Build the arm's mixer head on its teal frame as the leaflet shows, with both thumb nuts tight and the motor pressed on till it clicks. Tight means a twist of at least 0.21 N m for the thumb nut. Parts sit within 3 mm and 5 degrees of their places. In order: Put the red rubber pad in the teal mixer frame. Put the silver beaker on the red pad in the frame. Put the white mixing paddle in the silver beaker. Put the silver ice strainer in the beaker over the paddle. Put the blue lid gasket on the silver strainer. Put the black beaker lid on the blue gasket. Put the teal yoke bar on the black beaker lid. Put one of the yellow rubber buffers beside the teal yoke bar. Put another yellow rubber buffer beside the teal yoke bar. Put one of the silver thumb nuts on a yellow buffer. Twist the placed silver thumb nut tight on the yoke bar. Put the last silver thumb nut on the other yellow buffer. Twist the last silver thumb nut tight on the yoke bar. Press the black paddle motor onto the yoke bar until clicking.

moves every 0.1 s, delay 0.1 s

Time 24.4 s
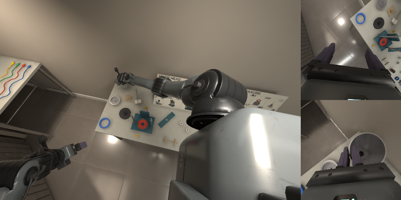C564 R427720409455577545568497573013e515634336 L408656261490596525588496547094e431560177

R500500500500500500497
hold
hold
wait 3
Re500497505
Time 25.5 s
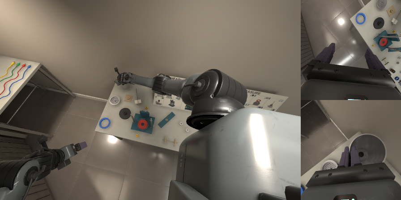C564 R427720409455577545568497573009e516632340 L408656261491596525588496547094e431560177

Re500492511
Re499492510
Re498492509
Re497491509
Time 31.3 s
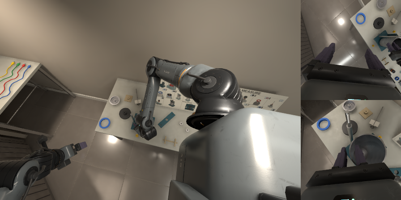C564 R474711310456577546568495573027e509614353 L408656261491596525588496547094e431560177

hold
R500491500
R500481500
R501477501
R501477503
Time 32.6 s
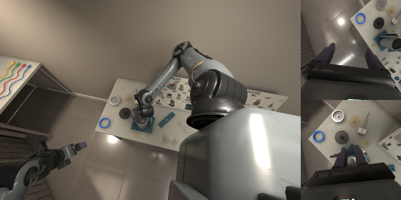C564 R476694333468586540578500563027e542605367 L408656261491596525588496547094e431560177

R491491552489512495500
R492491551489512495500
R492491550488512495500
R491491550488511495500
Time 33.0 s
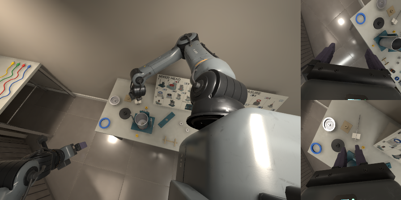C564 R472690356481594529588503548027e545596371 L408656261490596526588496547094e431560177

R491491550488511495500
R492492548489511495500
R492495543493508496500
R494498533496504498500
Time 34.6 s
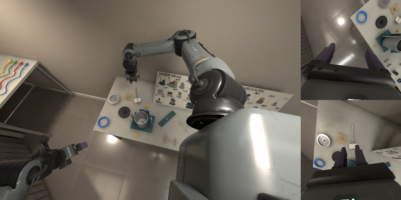C564 R468695383493599513595502530027e541599371 L409664260490596525588496548094e432567176

R500519501e500520500 L500518500e500519500
R500520500e499520500 L500519500e500520500
R500520500e499520500 L500520499e500520500
R500518500e499519500 L500519500e500519500
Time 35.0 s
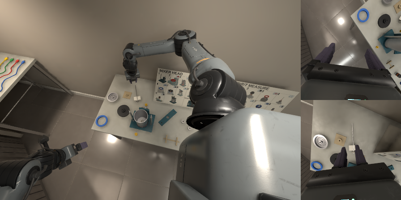C564 R467689380493599513595503530027e540593367 L407658256491596525588496548094e430561172

R500518500e499519500 L500519500e500519500
R500519500e499519500 L500519500e500519500
R500519500e499519500 L500519500e500519500
R500519500e499519500 L500519500e500519500
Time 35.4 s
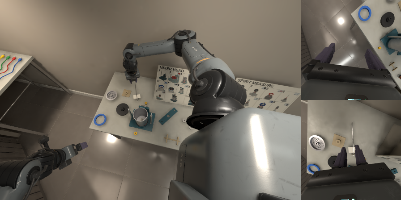C564 R470688382493599513595502532027e543592371 L413657257490596525587496549094e438560174

R500518500e500519500 L500518500e500518500
R500518500e500519500 L500518500e500518500
R500517500e499518500 L500517500e500518500
R500514500e500516501 L500514500e500516499
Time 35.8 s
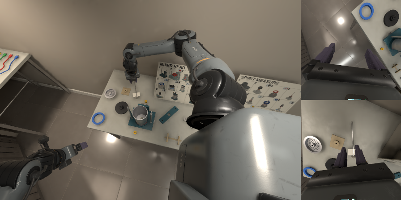C564 R467683382493599513595503530027e540587369 L408652258490596525588496548094e431555175

R500507500e500511501 L500507500e500510499
hold
hold
hold
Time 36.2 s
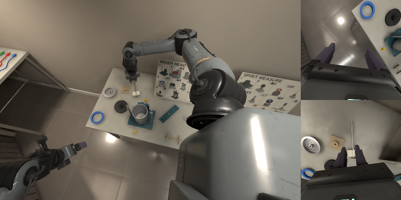C564 R467687382493599513595503530027e541593369 L408656257490596525588496548094e432561173

hold
hold
R499511514496503498506
R497522528493507497500
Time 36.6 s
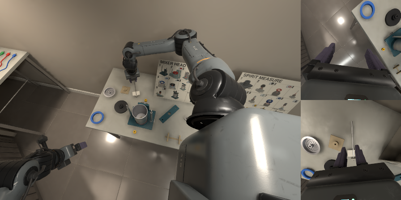C564 R467688382494599512595502530027e541593369 L408657257490596525588496548094e432561173

R496525533492508497500
R497525531493507497500
R497520526495504498500e464508490
R497514520498502499500e470502492
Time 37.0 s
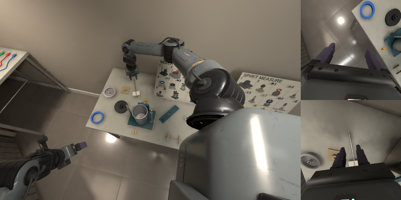C564 R466699396500600501598500519033e528601365 L408657257490596525588496548094e432561173

R498506513
R500502504
hold
hold
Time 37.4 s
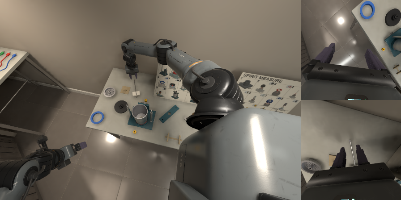C564 R465701400500600500598500518033e520602362 L408657257490596525588496548094e432561173

hold
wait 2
R500516500
R499530500
R499530498
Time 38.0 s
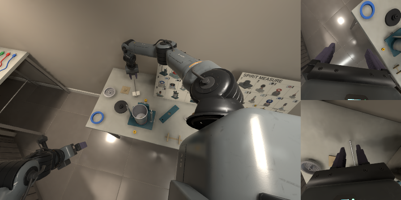C564 R465704400500600500598500518033e518603361 L408657258490596525588496548094e432561173

R499521500
R500510502
R500503501
hold
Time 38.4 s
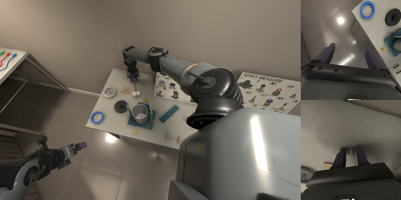C564 R465713400500600500598500518033e511607356 L408657257490596525588496548094e432561173

R500500500500500500466
hold
hold
hold
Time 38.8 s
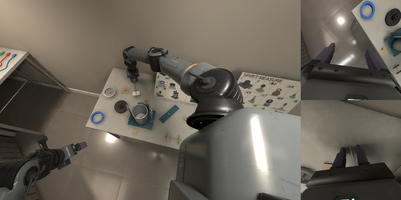C564 R465713400500600500598500518028e511607356 L408657257490596525588496548094e432561173

hold
hold
hold
hold
R500486500
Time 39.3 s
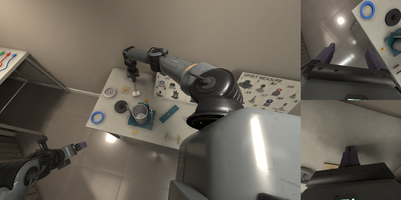C564 R465713400500600500598500518004e511607356 L408657257490596525588496548094e432561173

R500472499499499500500
R502469494497494504500
R502473485495489508500
R504476480494486509500
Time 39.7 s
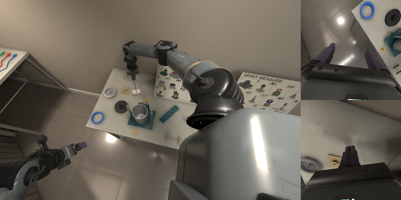C564 R465703398496600498597504524004e521603362 L408657258490596526588496548094e432561173

R503476479494485510500
R502474480494485510500
R503474480494485511500
R503474479495486511500
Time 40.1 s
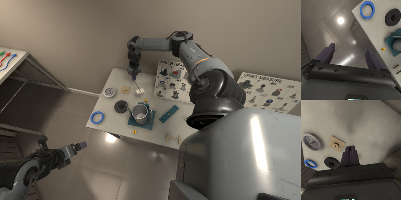C564 R466692389483598487587521544004e537595368 L408657257490596525588496548094e432561173

R503474479495486511500
R502473479496486512500
R502473479497486513500
R503473478497487514500
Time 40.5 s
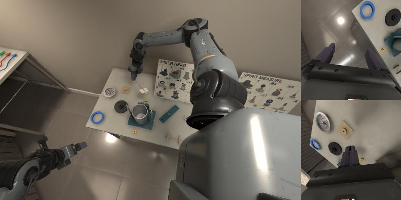C564 R468680380470593477571537560004e549583371 L408657257490596525588496548094e432561173

R503473478498487514500
R502472478499487514500
R502472478499488514500
R503472478500489515500
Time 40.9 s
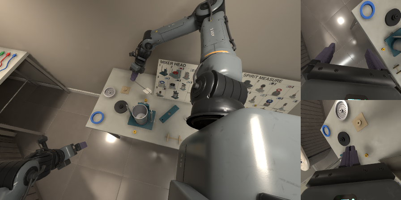C564 R469668370457585468549551571004e558566372 L408657257490596525588496548094e432561173

R504473478500490516500
R503473478500490516500
R503472478500489515500
R503472478500489515500
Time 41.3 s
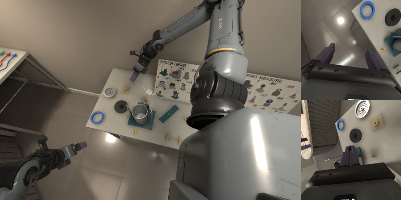C564 R471655360445573461524559577004e563552369 L408657257490596525588496548094e432561173

R503472478500489516500
R504472478501490515500
R504472478501490515500
R503473477500489515500
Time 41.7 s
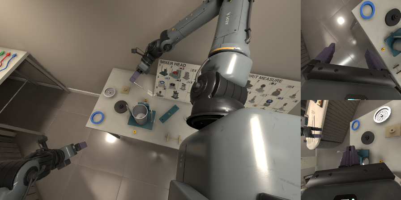C564 R472643350436560452497560580004e567543366 L408657257490596525588496548094e432561173

R504473477500489515500
R504472477500490515500e511494494
R505472477500490515500
R505472478501489516500
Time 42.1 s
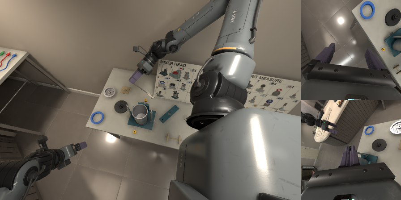C564 R474630340432545442471556578004e571539363 L408657257490596525588496548094e432561173

R505473478501489516500
R505477478501491515500
R505482478501492516500
R506489479501494517500
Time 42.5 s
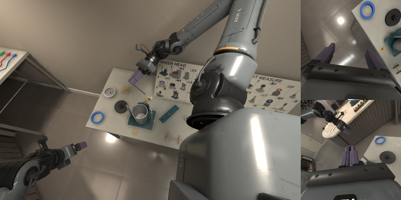C564 R476619330432530433447544573004e574537361 L408657257490596525588496548094e432561173

R506495480501495518500
R506500481502496518500
R507503482502498518500
R507504482502498518500
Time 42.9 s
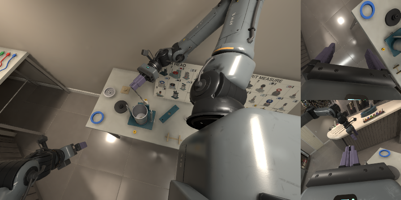C564 R479618321431513429433525569004e573542363 L408657257490596525588496548094e432561173

R507505482502498517500
R507505483502499517500
R506505485502499515500
R504503491501499509500
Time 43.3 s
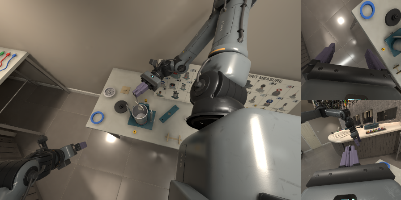C564 R483620313431497427427504569004e570551367 L408657257490596525588496548094e432561173

hold
R500500500
hold
hold
hold
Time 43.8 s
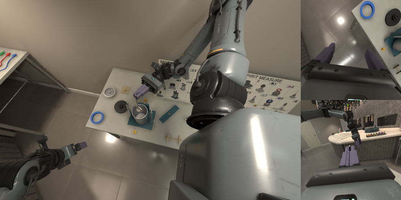C564 R483620312432494427427500568004e569554368 L408657257490596525588496548094e432561173

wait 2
R501509500
R503520500
R502531500
R500539500
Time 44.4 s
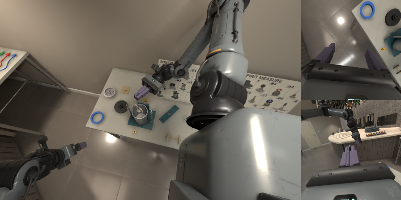C564 R484624312432494427427500568004e567557369 L408657257490596525588496548094e432561173

R500542500
R500543500
R500543500
R500541500
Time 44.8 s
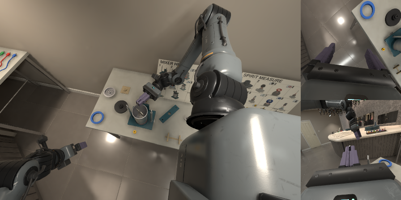C564 R484642312432494427427500568004e561573371 L408657257490596525588496548094e432561173

R500532500
R500522500
R500515500
R500512500
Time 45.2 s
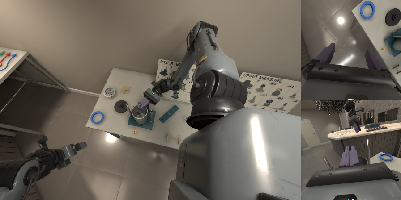C564 R484657312432494427427500568004e557586370 L408657257490596525588496548094e432561173

R500507500
hold
hold
R500501500500500500520
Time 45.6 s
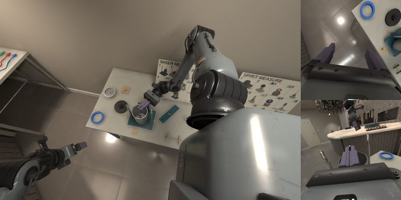C564 R484660312432494427427500568004e556589369 L408657257490596525588496548094e432561173

hold
hold
hold
hold
hold
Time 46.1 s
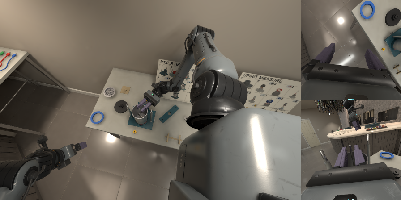C564 R484660312432494427427500568024e556590369 L408657257490596525588496548094e432561173

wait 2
R500490500
R500480500
R500476501
R499478503500501499514
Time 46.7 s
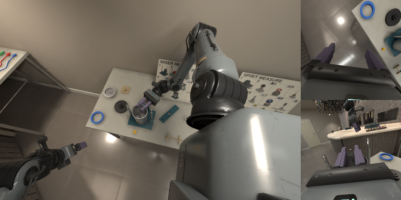C564 R484656312432494427427500568024e557585370 L408657257490596525588496548094e432561173

R491484515501505495500
R481492527503510491500
R471505531504513489500
R464518529503513489500
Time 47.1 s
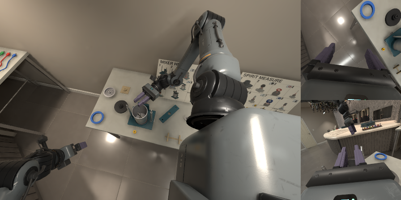C564 R479649318426501433433504574024e560575371 L408657257490596525588496548094e432561173

R461524527503513488500
R460525527504514488500
R461525528504514488500
R462525528504514488500
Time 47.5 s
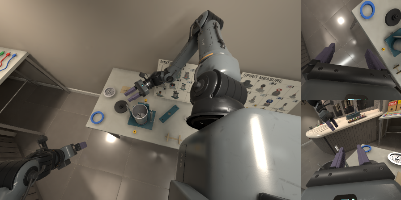C564 R463658331416518449450510586038e558578371 L408657257490596525588496548094e432561173

R462525528504514488500
R462525528504514488500
R463525528504514488500
R463525528504514488500e479515499
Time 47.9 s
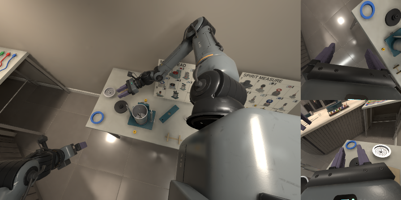C564 R446669343412535469471512595038e553584371 L408657257490596525588496548094e432561173

R463525528504513488500
R463524528504513488500
R466525527504514488500
R468526526504514488500
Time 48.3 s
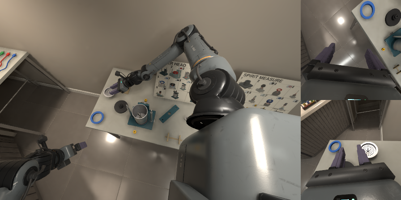C564 R429680356415552489493510599038e543591370 L408656257490596525588496548094e432561173

R473529525504513488500
R479531523504513489500
R486527518503511491500
R491520513502508493500
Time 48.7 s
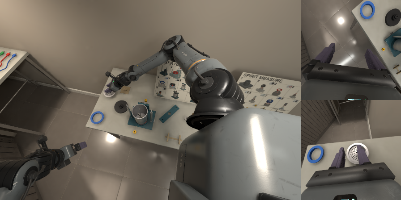C564 R417693367425566508514504599038e529600365 L408656257490596525588496548094e432561173

R496511507502505495500
R499504502
R501501500500500500500
R501500500
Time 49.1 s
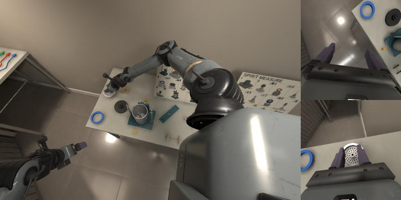C564 R414698370431571516522500598038e523604363 L408656257490596525588496548094e432561173

hold
hold
hold
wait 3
R500515500
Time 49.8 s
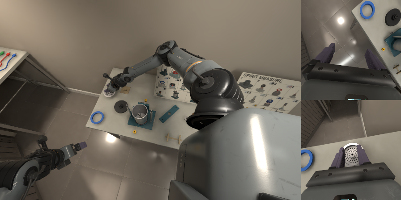C564 R414698370431571515522500598038e524604363 L408656257490596525588496548094e432561173

R500528499
R501528498
R501519500
R500509501
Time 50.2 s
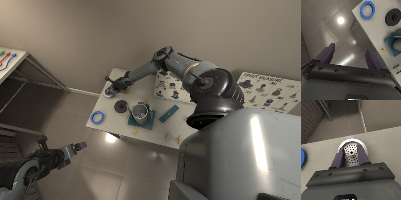C564 R417705376431571516523500597038e523606364 L410653264491596525588496547094e433558180

R500503500
hold
R500500500500500500462
hold
hold
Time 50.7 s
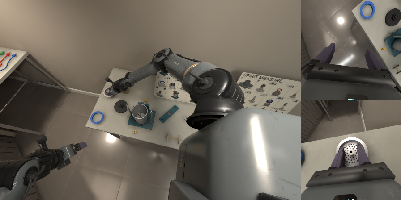C564 R414710370431571515522500598038e520610358 L408656257490596525588496548094e432561173

hold
hold
hold
hold
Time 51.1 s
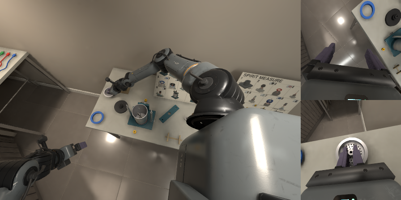C564 R414710370431571515522500598017e520610358 L408656257490596525588496548094e432561173

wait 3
R500486500
R501472497500499500500
R507472484500492500500
R514478468500485500500
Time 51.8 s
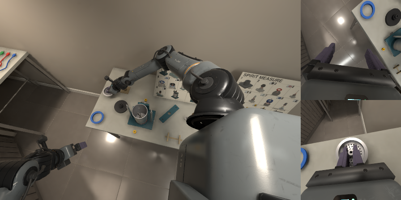C564 R417701376431571516522500598017e524604366 L410653264491596525588496547094e433558180

R516476459500482500500
R513470458500482500500
R510467459500482500500
R509466459499481500500
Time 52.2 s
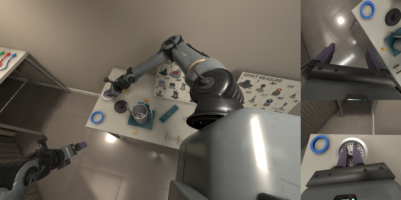C564 R421692354429571498497499600017e530598367 L408656257490596525588496548094e432561173

R510467459499481500500
R510467458500482500500e506481506
R511467458500482500500
R511466459499481500500
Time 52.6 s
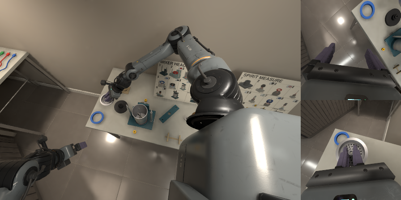C564 R426677335433571479470499595017e535589370 L408656257490596525588496548094e432561173

R512467459499481499500
R511466459500482499500
R511467459500482500500
R512467459500481500500
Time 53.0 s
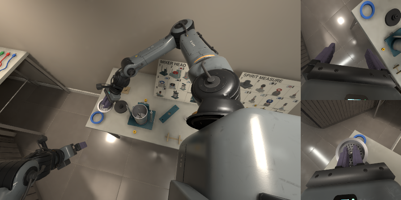C564 R431662317441571461445500583017e536584371 L408656257490596525588496548094e432561173

R512467459500481500500
R512467460499482500500
R512468462499482500500
R511472466500483499500
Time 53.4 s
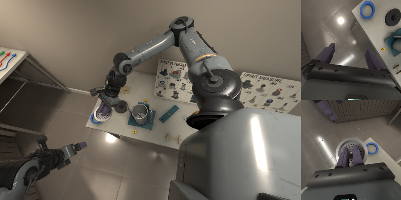C564 R437648299454571446424500565017e533582371 L408656257490596525588496548094e432561173

R506484479500489499500
R501495493
hold
hold
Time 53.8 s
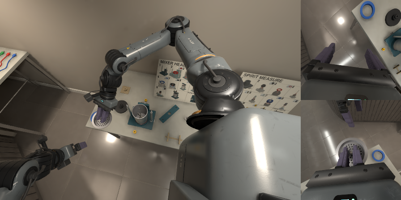C564 R440641290464571440414500551017e529581371 L408656257490596525588496548094e432561173

R500500500 B500500499
B500500492
B500500480
B500500466
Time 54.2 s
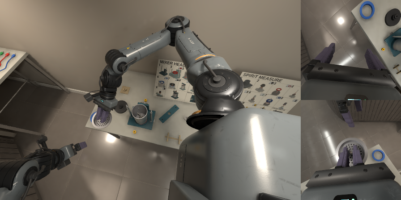C564 R440641290464571440415500552017e529581371 L408656258490596525588496548094e432561174

B500500453
B500500442
B500500434
B500500430
